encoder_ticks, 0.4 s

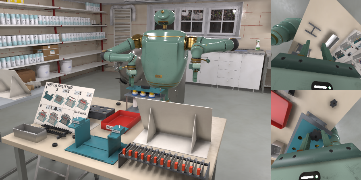R joints 62 46 -80 127 -151 113 88, 327 -166 208, 2 1 -100, -73 -69 -2, 36. L joints 100 74 -104 126 121 -102 11, 342 325 298, 0 0 -100, 96 30 0, 40. Torso joints 504. Base. Camera 1939 570 663, -88 -38 -27, -40 92 1
2753,2567,1143,3491,329,3336,3048,36,3190,2888,868,3486,3421,890,2175,40,504,0,0,2048

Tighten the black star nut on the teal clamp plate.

2683,2553,1224,3490,261,3418,3396,34,3191,2887,868,3487,3421,889,2177,40,504,0,0,2048
